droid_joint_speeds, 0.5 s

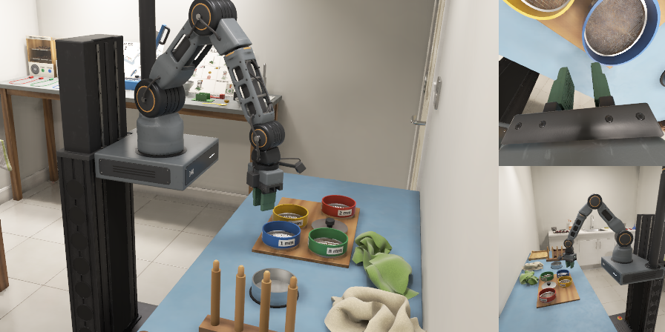R joints 21 33 119 0 28 -68, 426 -138 105, 0 0 -100, 73 -68 0, 27. Torso joints 588. Base. Camera 731 -1376 656, -26 91 -33, 96 28 4

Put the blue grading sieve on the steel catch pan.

[-0.07, 0.27, -0.16, 0.00, -0.11, 0.07, 0.71, 0.000, 0.000, 0.000, 0.000]
